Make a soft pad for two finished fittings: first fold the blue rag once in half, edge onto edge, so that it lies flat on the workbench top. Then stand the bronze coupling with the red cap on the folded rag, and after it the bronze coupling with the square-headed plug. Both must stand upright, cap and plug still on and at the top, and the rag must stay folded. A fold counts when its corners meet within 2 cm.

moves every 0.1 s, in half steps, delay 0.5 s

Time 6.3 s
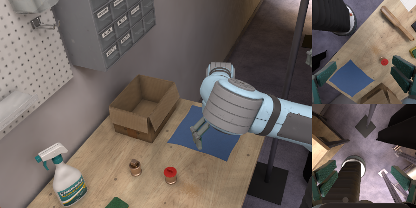C539 R648683519500600500595500531120e665644464 L525672413500600500405500469120e521593357

hold
L498500500
L491500504504498501500
L478500511509496502500
L462502515511494504500
L447506519516490506500
L434510524520486507500
L422516525522482507500
L417526522522478507500
Re500500500 L416540520520474507500e488618486
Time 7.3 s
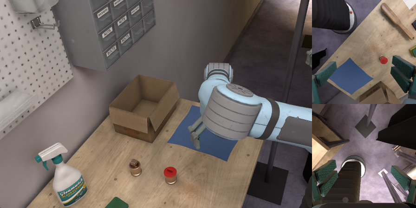C539 R648683519500600500595500531120e665644464 L522672414499600504405501467120e519597354

L420558519518470506500e500626502
L430576519513466501500e508636515
L449596520507466496500
L475612526501466494500
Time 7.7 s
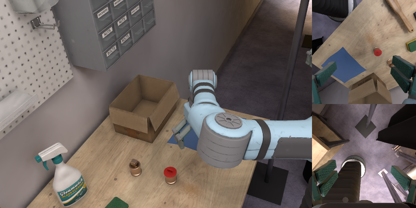C539 R648683519500600500595500531120e665644464 L507675419495598519410504457120e515616348

L506622535495470489500
L532618550491478488500
L549596568488490493500
L564568587487500497500
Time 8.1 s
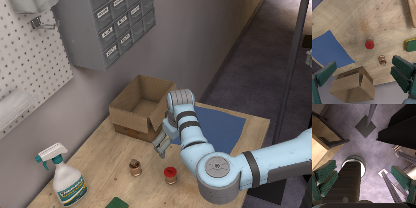C539 R648683519500600500595500531120e665644464 L491688423491596528421511439120e517645352

L578542603485510499500
L586516603486516501500
R502500500 L593498597484520502500
L593484587484522502500
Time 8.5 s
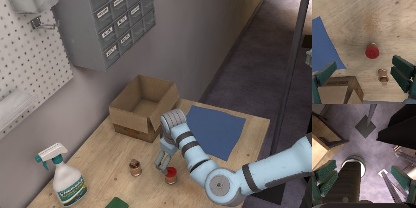C539 R648683519500600500595500531120e665644464 L493714432497597523435515426120e527669371

L586474574488524501500
L571472557490520502500
L555476540493516504500
L537482524495510503500
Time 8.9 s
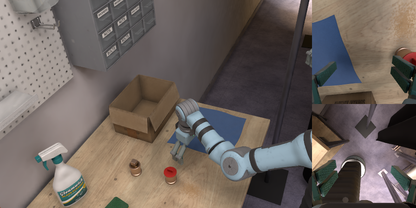C539 R648683519500600500595500531120e665644464 L510722453501599512429509430120e542673398

L519490512498506500500
hold
hold
hold
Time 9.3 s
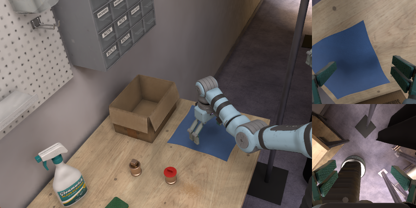C539 R648683519500600500595500531120e665644464 L527717467501600502419501442120e554668414

L500500500
L500516500500500500460
L500548500500498498460
L502566500500498498460
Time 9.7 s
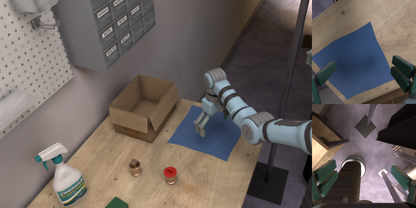C539 R648683519500600500595500531120e665644464 L530715470500600500416500445120e556667416

L502564500502500500460
L500546500502500501460
L500522500502500501471
hold
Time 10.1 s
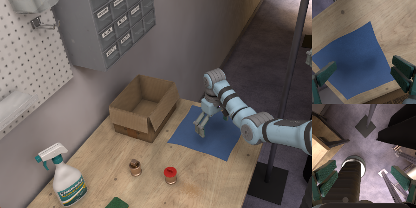C539 R648683519500600500595500531120e665644464 L530718470500600500416500445118e556667416

hold
hold
hold
hold
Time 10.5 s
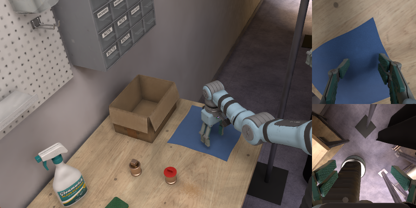C539 R648683519500600500595500531120e665644464 L530730470501600499417501445053e556668416

L498504500
L500510500
L500510500
L500510500
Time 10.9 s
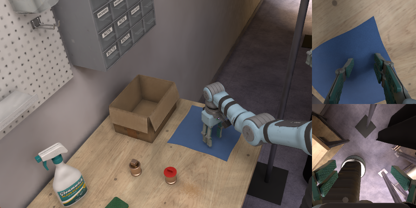C539 R648683519500600500595500531120e665644464 L531730470501600500417501445050e556668415

L500510500
L500512500
L500510500
L500510500
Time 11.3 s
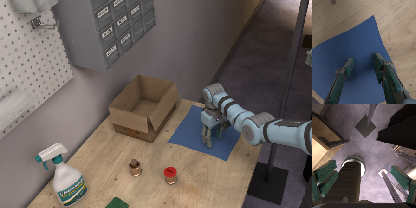C539 R648683519500600500595500531120e665644464 L530732470501600500417501445050e556668416

L500510500
L500500500
hold
hold
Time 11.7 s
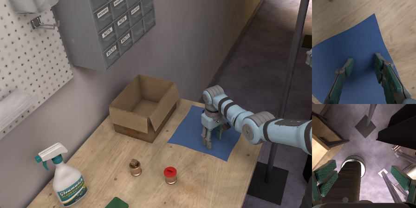C539 R648683519500600500595500531120e665644464 L530734470501600500417501445050e556667416

hold
hold
L501500498
hold
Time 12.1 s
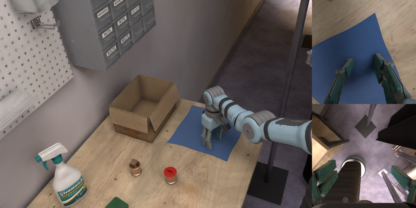C539 R648683519500600500595500531120e665644464 L530734470500600500417500445050e556667417

hold
L500502500
hold
hold
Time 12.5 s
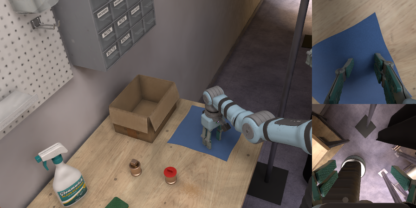C539 R648683519500600500595500531120e665644464 L530734470500600500417501445050e556667416

L501502479
L504502456
L504502441
L507502435
L508502430
L506504433
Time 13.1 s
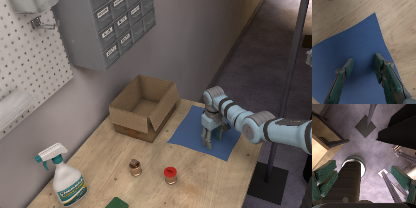C539 R648683519500600500595500531120e665644464 L531734468500600500417500445050e557670415

L504504439
L504502450
L503496468
L502486489
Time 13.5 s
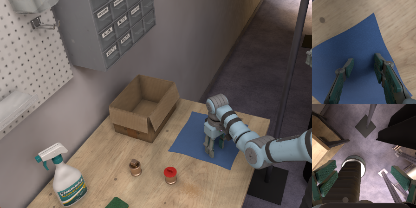C539 R648683519500600500595500531120e665644464 L532734455500600501417501445050e557682400

L500474498
L500466500
L500478500
hold
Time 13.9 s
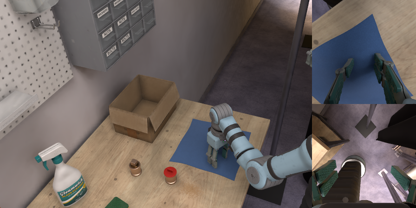C539 R648683519500600500595500531120e665644464 L533734445500600501417500445050e555687389

hold
L521482536500506500497
L544466574500510502495
L564464586500514502500
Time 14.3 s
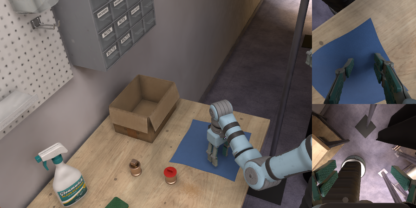C539 R648683519500600500595500531120e665644464 L533729444500600501417501445050e554686390

L575472581502516501497
L582484575502516500500
L584496568500514500500
L582508560500514500500
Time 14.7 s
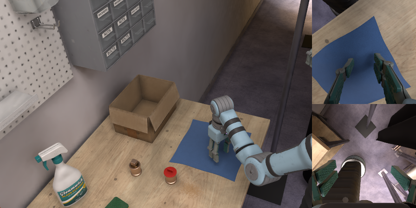C539 R647682518500600500595500531120e665644464 L537725452500600500415500448045e558684398

L577518556502512500500
L567524548502510500500
L552524537502508500500
L529514520
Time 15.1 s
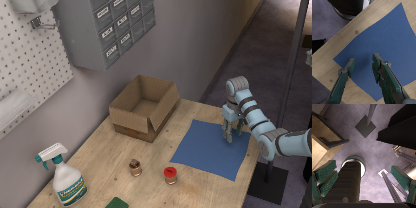C539 R648683519500600500595500531120e665644464 L554722468500600499409500458042e571678413

L510504508
hold
hold
hold
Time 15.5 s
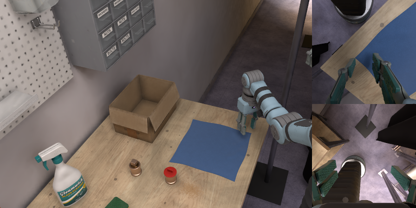C539 R648683519500600500595500531120e665644464 L568727478500600498406499466042e580672421

hold
L500504498
L498508499
L495510497
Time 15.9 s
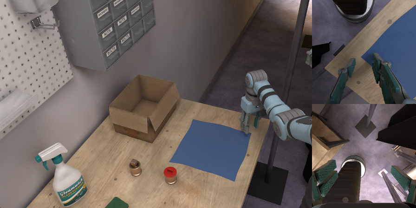C539 R648683519500600500595500531120e665644464 L570727479500600499406500466042e581671421

L495508497
L497510497
L497510497502500501500
L497510497
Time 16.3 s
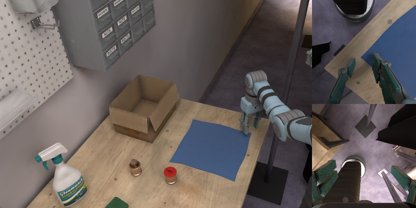C539 R648683519500600500595500531120e665644464 L569728479500600499406500466042e581672421

L499510496
L500510498
L500510500
L500510500
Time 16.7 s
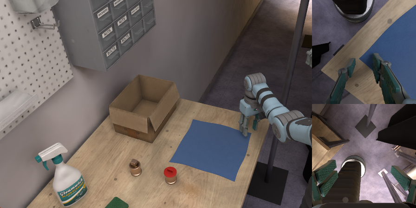C539 R648683519500600500595500531120e665644464 L568730479500600500406500466042e581673420

L500510500
L500510500
L500510500
L500510498
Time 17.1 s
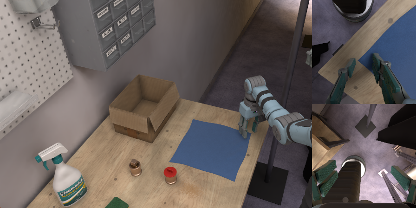C539 R648683519500600500595500531120e665644464 L568733478500600500406500466042e580673419

L500500500
hold
hold
hold
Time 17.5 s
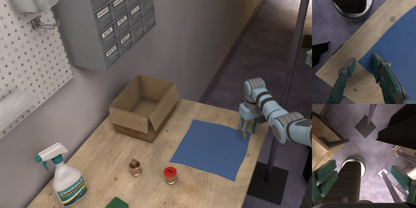C539 R648683519500600500595500531120e665644464 L568734478499600500406500466042e580673420

hold
hold
L500504498
L500506498
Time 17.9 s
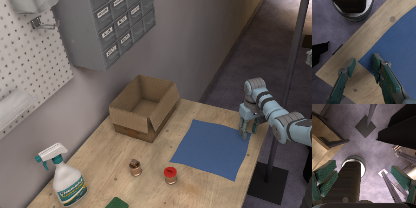C539 R648683519500600500595500531120e665644464 L568734479500600500406500466042e580673420

hold
hold
L500506500500500498500
L500508498500500498460
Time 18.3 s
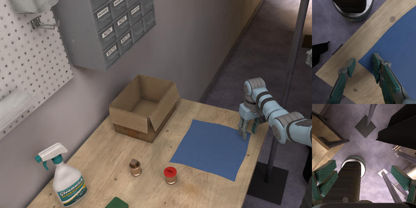C539 R648683519500600500595500531120e665644464 L568734478499600500406500466042e580673419

L495510495500500498460
L488510495500500498460
L484512494500500498490
L482510492501500498492
L486508495500500500495
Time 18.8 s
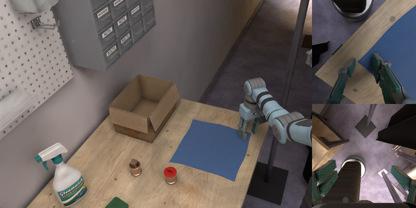C539 R648683518500600500595500531120e665644464 L568734478499600500406500466042e580673420

L493508498
hold
hold
hold
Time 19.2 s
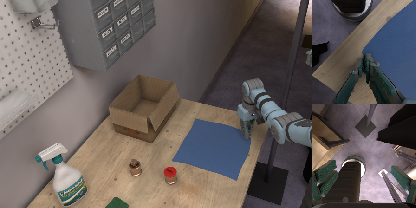C539 R648683518500600500595500531120e665644464 L565735477500600500406500466005e578674419

hold
L496498499507514502500
L492488502512528505500
L489478505512536507500
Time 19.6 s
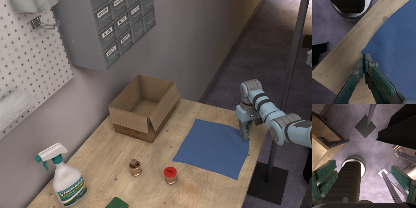C539 R648683518500600500595500531120e665644464 L565735477500600500406500466002e578674419

L485472506513536509500
L480468511513534509500
L475468514511534512500
L467470518512534514500
L462470521512534514500
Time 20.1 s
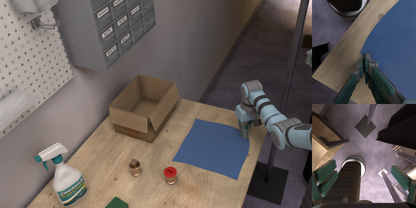C539 R648683519500600500595500531120e665644464 L563733477498600506402499479002e579678415

L460472524512534514500
L459476526510534516500
L457480527510534516500
L455482527510534518500
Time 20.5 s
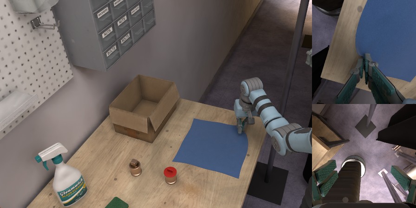C539 R648683519500600500595500531120e665644464 L559726480493598516400492505002e578679413

L453486528510532518500
L451492528511532520500
L451496528511532520500
L453498528509532520500
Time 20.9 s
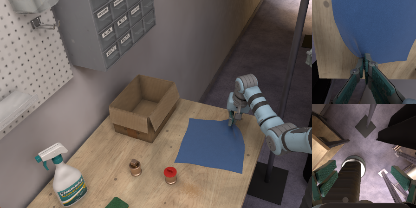C539 R648683519500600500595500531120e665644464 L550721485488596526406480530002e573677414

L455504527509530522500
L457508525509530522500
L459512524510530524500
L464514521510526524500
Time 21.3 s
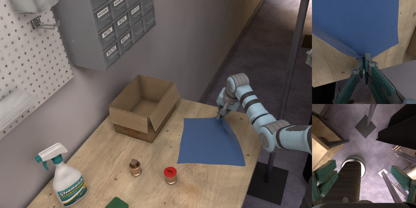C539 R648683519500600500595500531120e665644464 L540719492483592536420466549002e567675415

L478510511508516515500
hold
L500500500
hold
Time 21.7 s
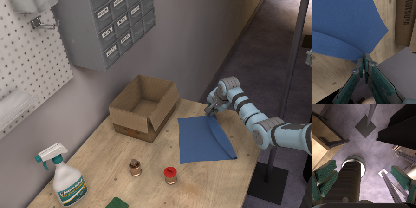C539 R648683519500600500595500531120e665644464 L530720498479587545440452564002e563672415

hold
hold
L488500501501494498500
L474502502503488495500
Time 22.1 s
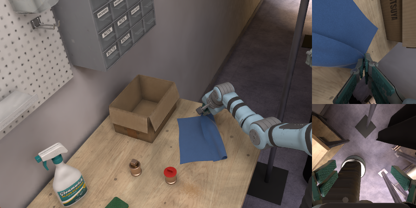C539 R648683519500600500595500531120e665644464 L526722500477583551451445567002e562672415

L468502504503488495500
L468500504503488497500
L469500501503486495500
L471500501503486495500
L482498500
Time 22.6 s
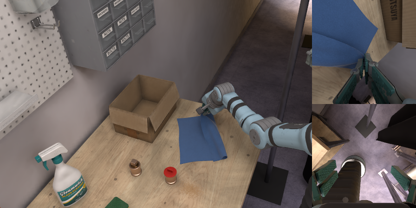C539 R648683519500600500595500531120e665644464 L524722500476583551448445565002e561670416

hold
L500500500500498500500
hold
hold
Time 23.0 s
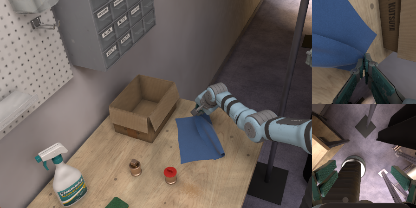C539 R648683519500600500595500531120e665644464 L517722501474583550440446559002e557665419

hold
hold
L507506502504488493500
L511514504510476483500
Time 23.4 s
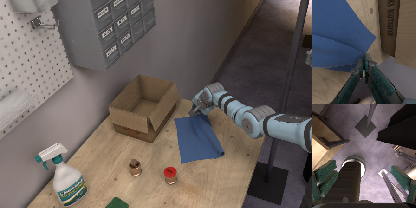C539 R648683519500600500595500531120e665644464 L515722501474583550438446557002e557664419

L513516503512470481500
L513516503510470481500
L515512503510472481500
L515510503509472479500
L515510503511470479500
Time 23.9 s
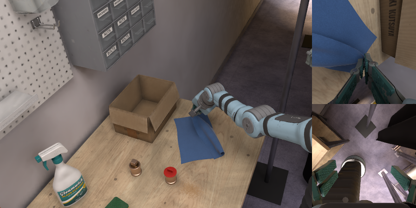C539 R648683519500600500595500531120e665644464 L516723501474582550432447551002e557664420

L515508503511470479500
L517504502509472479500
L517500502507470480500
L517496494503470479500
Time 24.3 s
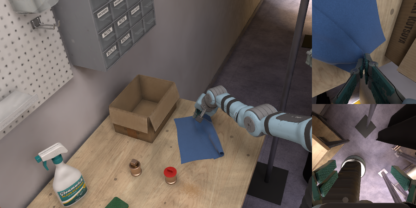C539 R648683519500600500595500531120e665644464 L519727502475582551416455530002e559664420

L521492483499472478500
L522488472492474477500
L524484463488474476500
L525480459484474477500
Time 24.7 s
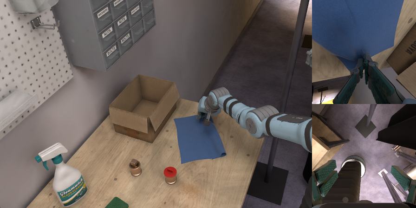C539 R648683519500600500595500531120e665644464 L523728503476582552405468507002e560665420

L527480457480476478500
L533478457478476478500
L540476462479478480500
L552478475482482484500
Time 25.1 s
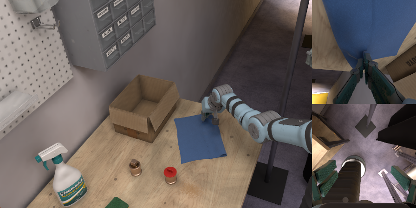C539 R648683519500600500595500531120e665644464 L527726498480587545402484487002e562670417

L559482490487488487500
L564484503489492490500
L568486508494494491500
L566492511496492491500
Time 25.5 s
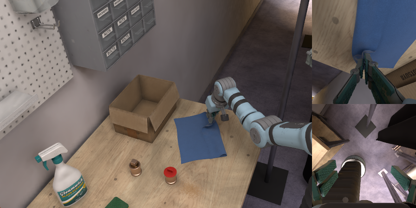C539 R648683519500600500595500531120e665644464 L534721489486594531405496469002e563672416

L564502511498486492500
L558516511500476492500
L552530510502470489500
L541540509504466489500
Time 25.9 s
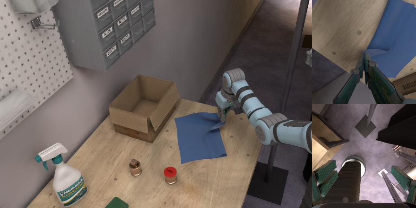C539 R648683519500600500595500531120e665644464 L546717488492597521408501461002e570671419

L535546508504464491500
L530548507504464491500
L526544506504466491500
L515528505505480495500
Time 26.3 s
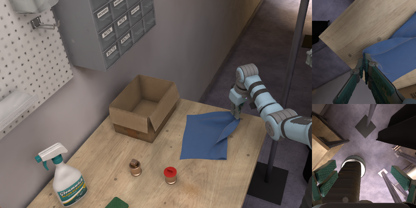C539 R648683519500600500595500531120e665644464 L560719490495598519415506448002e577670421

hold
hold
hold
hold
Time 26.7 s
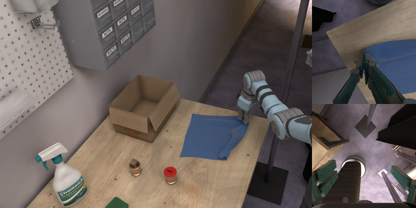C539 R648683519500600500595500531120e665644464 L567729492497598520432512427002e581671422

hold
L500500500500498500532
hold
L500500500500500500500
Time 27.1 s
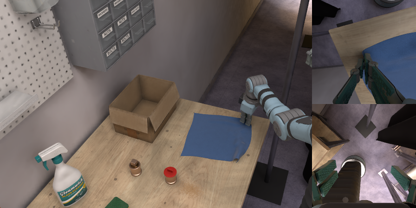C539 R648683519500600500595500531120e665644464 L569731492497598521437515424002e581671421

hold
L500498498
hold
L500482500500502500500
L500450500498506500500
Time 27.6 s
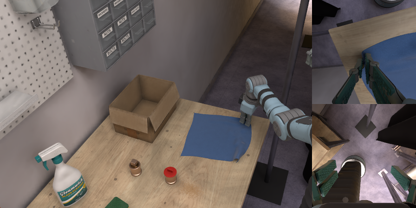C539 R648683519500600500595500531120e665644464 L569732492497598521437515424020e581671421

L501444496496516501500
L500466490495528503500
L498488484493536504500
L497496478493538504500
